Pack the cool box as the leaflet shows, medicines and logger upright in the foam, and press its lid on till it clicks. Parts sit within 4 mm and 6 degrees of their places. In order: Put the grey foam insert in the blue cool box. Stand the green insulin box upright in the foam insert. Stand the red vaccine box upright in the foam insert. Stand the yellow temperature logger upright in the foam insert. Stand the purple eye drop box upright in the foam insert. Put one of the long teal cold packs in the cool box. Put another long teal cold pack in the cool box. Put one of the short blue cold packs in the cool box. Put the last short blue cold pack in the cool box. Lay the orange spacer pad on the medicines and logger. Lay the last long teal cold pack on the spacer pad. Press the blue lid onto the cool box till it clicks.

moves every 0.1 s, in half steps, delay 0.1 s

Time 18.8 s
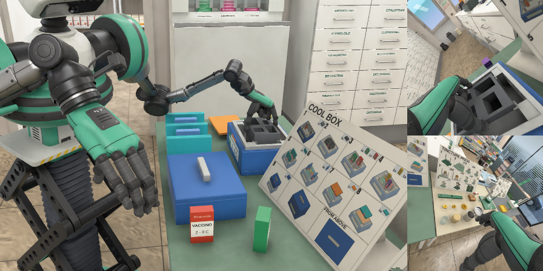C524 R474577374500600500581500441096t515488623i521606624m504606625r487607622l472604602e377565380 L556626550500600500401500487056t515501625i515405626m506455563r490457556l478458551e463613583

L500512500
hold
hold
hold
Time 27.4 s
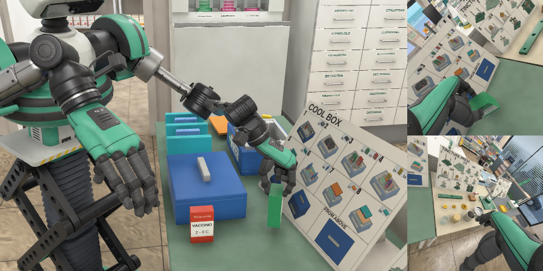C524 R474577374500600500581500441096t515488623i521606624m504606625r487607622l472604602e377565380 L551625448500600500404500526015t515475624i515435625m507456566r490460558l479460553e504597535

Lm500499498r499499499l500499499
L500498500
R498488501e496486502 L500488500e489500496
R498472501e495468504 L500470500r500499499e478492490
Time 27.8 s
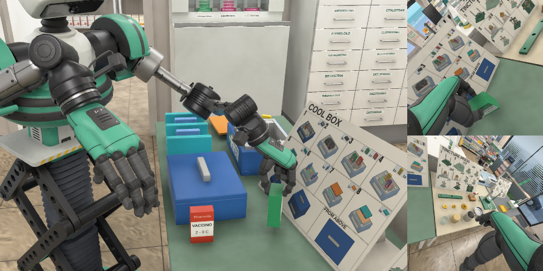C524 R474577374500600500581500441096t515488623i521606624m504606625r487607622l472604602e377565380 L551625448500600500403500526015t515475624i515435625m507455563r490458557l478458551e504597535

R498454501499500498500e495452504 L498454501499502498500e472480487
R497446503e498448505 L498446501e474472486
R498446501e500450504 L498446501e477468484
R500452500e500452504 L500452500e480466485
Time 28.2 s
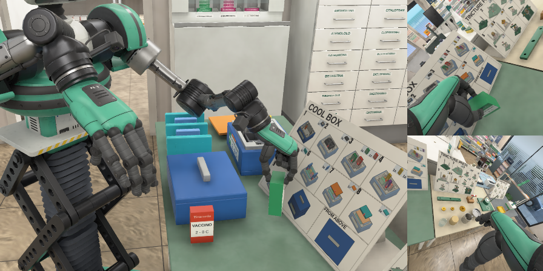C524 R474567375500600500581499441096t515488623i521606624m504606625r487607622l472604602e377557381 L551615448501600499404501527015t515475624i515435625m507455563r490458556l478458551e500594532

R502462499e498454505 L500462500e480466490
R502462499e498454505 L500462500e480466490
R500462500e498454505 L500460500e479466488
R500466500500500500500e495454504 L498466501e476468487
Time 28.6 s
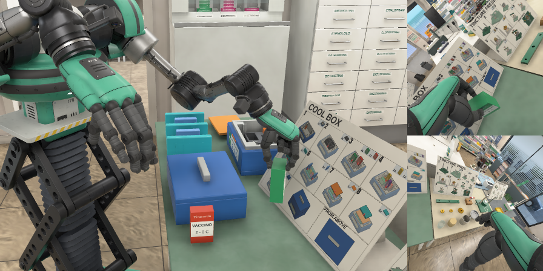C524 R474557374500600500581500441096t515488623i521606624m504606625r487607622l472604602e376544382 L551605448501600500404501527015t515475624i515435625m507455563r490458556l478458551e494585529

R500478500e495462503 L498478501e476476487
R500494500 L500494500
hold
hold
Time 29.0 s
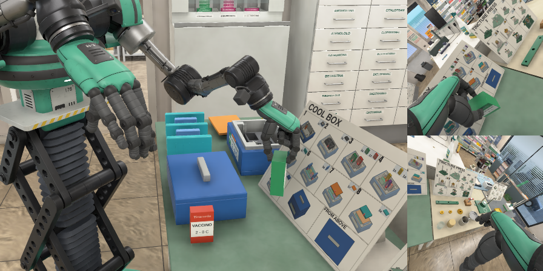C524 R474555374500600500581500441096t515488623i521606624m504606625r487607622l472604602e376539383 L551602448501600500404501527015t515475624i515435625m507455563r490458556l478458551e491581527

hold
hold
L498494525501496502500
L499492551499494503500
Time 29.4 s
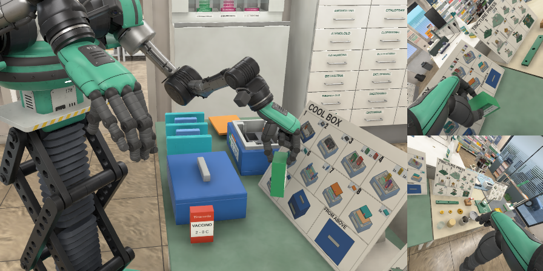C524 R474555374500600500581500441096t515488623i521606624m504606625r487607622l472604602e376540383 L551602450500600500403500526015t515475624i515435625m507455563r490458556l478458551e491582528

L501492579500492504500
L502490600498490505500
L504488613499488507500
L503488616499488507500
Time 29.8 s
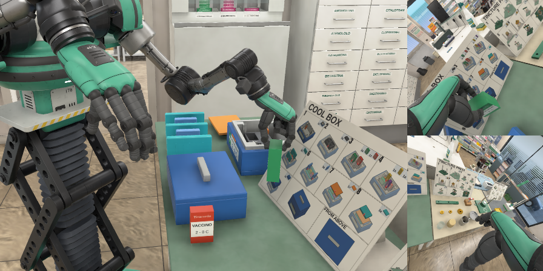C524 R474555374500600500581500441096t515488623i521606624m504606625r487607622l472604602e376540383 L551601466498600499402498520015t515475624i515435625m507455563r490458556l478458551e490585538

L501488616499488507500
L501488616499488507500
L503488616499488507500
L505488616498488505500
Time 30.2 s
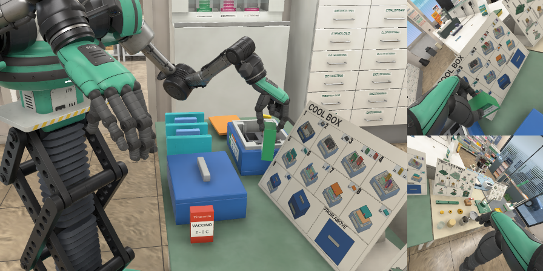C524 R474555374500600500581500441096t515488623i521606624m504606625r487607622l472604602e376540383 L552598493493600496401494511015t515475624i515435625m507455563r490458556l478458551e486588559

L503486617498488505500
L502486618499490507500
L499488617499490507500
L498488615498488505500
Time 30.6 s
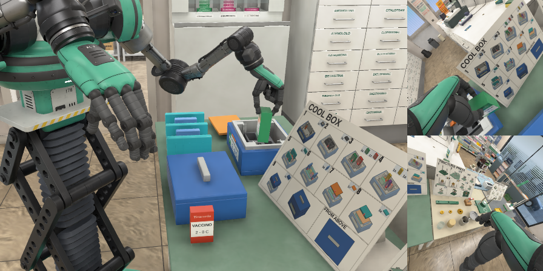C524 R474555374500600500581500441096t515488623i521606624m504606625r487607622l472604602e376540383 L552596515490599494401490504015t515475624i515435625m507455563r490458556l478458551e481587570

L500488615498488505500
L503488616498488505500
L503490617499488507500
L501494616499488507500
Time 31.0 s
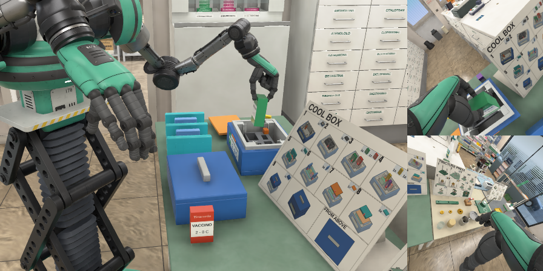C524 R474555374500600500581500441096t515488623i521606624m504606625r487607622l472604602e376540383 L552594539487599491401487496015t515475624i515435625m507455563r490458556l478458551e474587580

L501514607498488505500
L501538592499490503500
L499564555499494503500
L498580521
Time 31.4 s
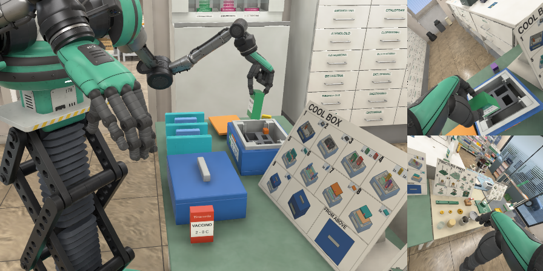C524 R474554374500600500581500441096t515488623i521606624m504606625r487607622l472604602e376540383 L552601561484598487402483488015t515475624i515435625m507455563r490458556l478458551e464589585

L500572500
L501550497502500499500
L500526500
L498512501
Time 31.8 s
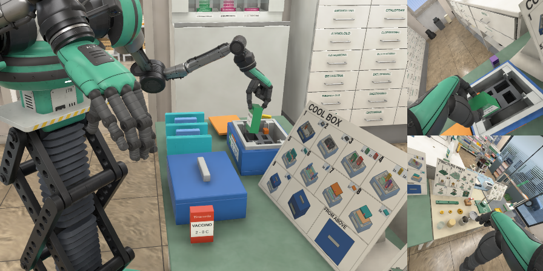C524 R474555374500600500581500441096t515488623i521606624m504606625r487607622l472604602e376540383 L552612561484598488402482488015t515475624i515435625m507455563r490458556l478458551e460591584

hold
L499500498
hold
L500500500
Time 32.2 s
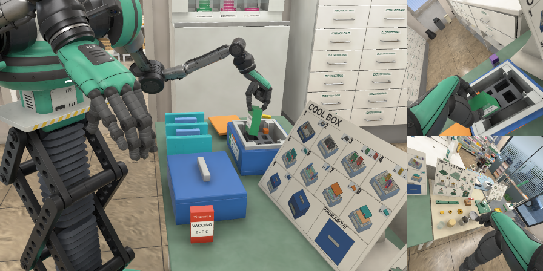C524 R474554374500600500581500441096t515488623i521606624m504606625r487607622l472604602e376540383 L552613561484598488402483488015t515475624i515435625m507455563r490458556l478458551e459591584

hold
hold
L500498500
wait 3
Lt504471490i505528489r500499500
L502498499
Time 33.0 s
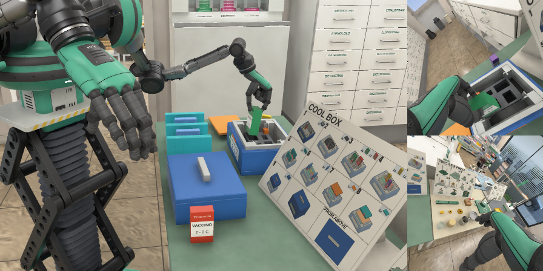C524 R474554374500600500581500441096t515488623i521606624m504606625r487607622l472604602e376540383 L552613561484598488402483488015t515475624i515435625m507455563r490458556l478458551e459591584

hold
hold
hold
L504502500499500503500
L506504499498498505500
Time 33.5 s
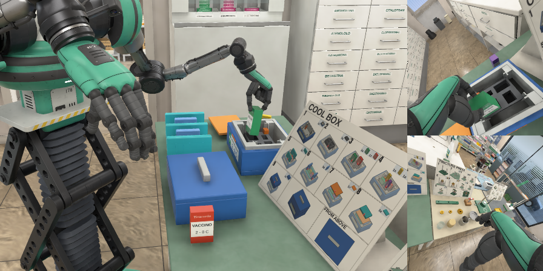C524 R474554374500600500581500441096t515488623i521606624m504606625r487607622l472604602e376540383 L552613561484598488402483488015t516475624i515435625m507455563r490457556l478458551e460591583

L506506499498498505500
L503508501
L500510500
L497510499
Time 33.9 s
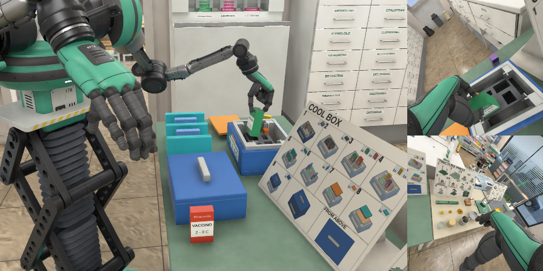C524 R474554374500600500581500441096t515488623i521606624m504606625r487607622l472604602e376540383 L553614561481597487403480487015t516475624i515435625m507455563r490457556l478458551e461591583

L501506502
L505504506
L505502506
L501502502
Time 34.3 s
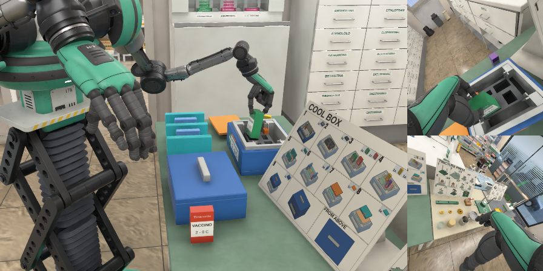C524 R474554374500600500581500441096t515488623i521606624m504606625r487607622l472604602e376540383 L554616561481597487403480487015t516475624i515435625m507455563r490457556l478458551e461591583

L494504496504500494500
L487508491508500488500
L483512488510500484500
L483514486512500483500
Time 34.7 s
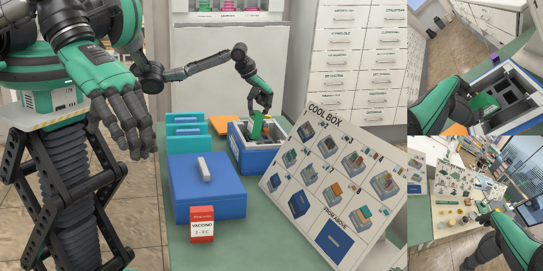C524 R474554374500600500581500441096t515488623i521606624m504606625r487607622l472604602e376540383 L553617561485598489402484487015t516475624i515435625m507455563r490457556l478458551e458592583

L485518487513500485500t502471490
L489520490510500489500
L493514494506500493500
hold
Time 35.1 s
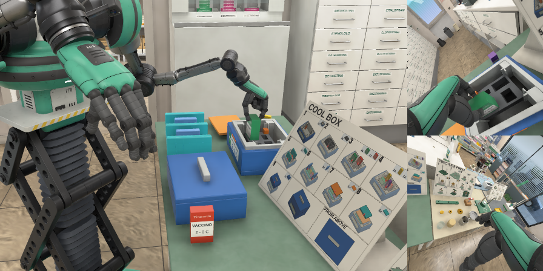C524 R474554374500600500581500441096t515488623i521606624m504606625r487607622l472604602e376540383 L550621559496600498401496486015t516475624i515435625m507455563r490457556l478458551e451594582

L499498498
hold
L500500500
L500514500
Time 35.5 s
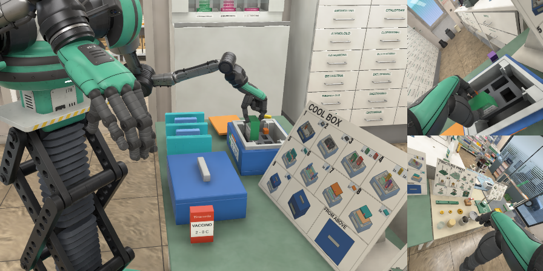C524 R474554374500600500581500441096t515488623i521606624m504606625r487607622l472604602e376540383 L550622558497600499401497486015t515475624i515435625m507455563r490457556l478458551e450594582

L500526500
L498524501
L499514503t502478493i504522492
L498508501t500492498i501508498
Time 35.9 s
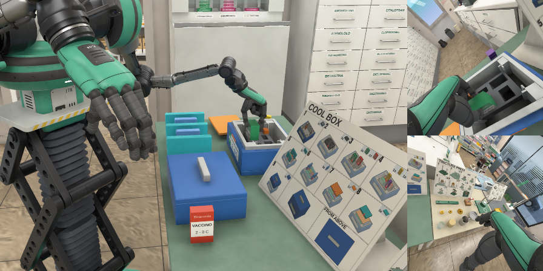C524 R474554374500600500581500441096t515488623i521606624m504606625r487607622l472604602e376540383 L550626558497600499401497486015t515475624i515435625m507455563r490457556l478458551e449595582

L500504500t500501500i499500500
Lt500501500i499499500
L500500500t500501500i500498500
L500498500t500501500i500498500
L500492500t500504500i500494500m500501502r500501501l500501501
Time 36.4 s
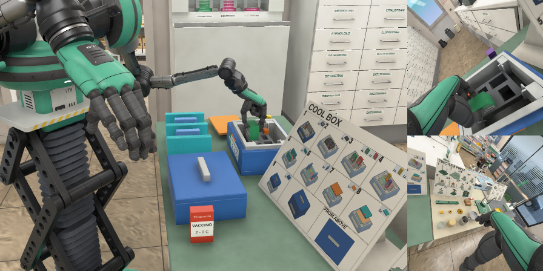C524 R474554374500600500581500441096t515488623i521606624m504606625r487607622l472604602e376540383 L550627558497600499401497486019t515478624i515433626m507455563r490457556l478458551e448595582

L498472496500502500500m500501506r500500503l500501504
L496454486500506500500t500502500m500502507r500501504l500501503
L484454455500518500500t500499500m500501507l501501506
L472464420500530500500t500501500i500497500m500500505r500503504
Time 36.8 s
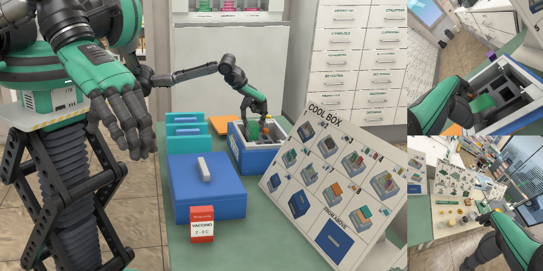C524 R474554374500600500581500441096t515488623i521606624m504606625r487607622l472604602e376540383 L549622557497600499401497488024t515481624i515427626m507457568r490458559l478460554e449595582

L462480399502538499500t500502500m500499504r500502504l501501504
L458494390499542498500
L457502388499544498500r500500502
L458502390498544501500r500500502
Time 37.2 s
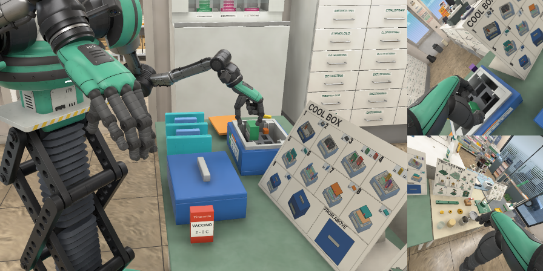C524 R474554374500600500581500441096t515488623i521606624m504606625r487607622l472604602e376540383 L542617538498600500401498513027t515482624i515424626m507456574r490460564l479461559e450595582

L460502390498542501500
L460502389498542501500
L460502389499544498500
L458500390497544499500
